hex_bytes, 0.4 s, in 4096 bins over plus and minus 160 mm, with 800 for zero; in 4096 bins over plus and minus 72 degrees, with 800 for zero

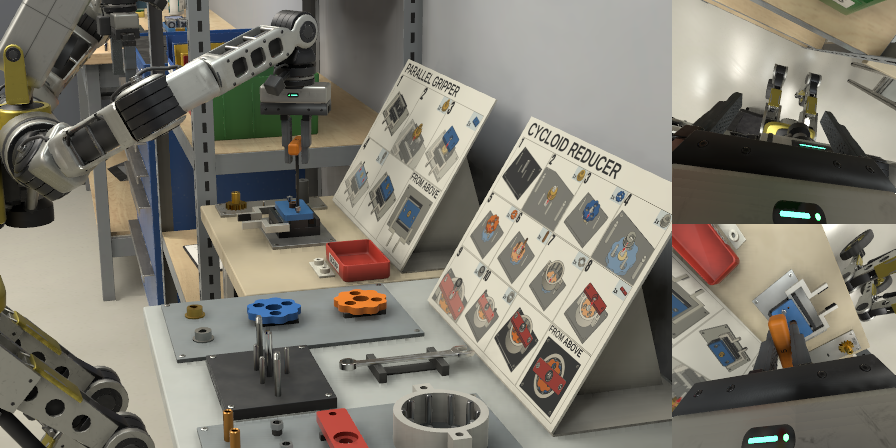R -69 440 1823, 0 100 0, -99 0 14, 17. L -422 361 2205, 0 100 0, 38 0 -92, 110. Base. Camera 584, 0 29 96, 100 1 0

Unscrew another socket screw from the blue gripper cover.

800801823800800800FF0800800800800800800000800800800
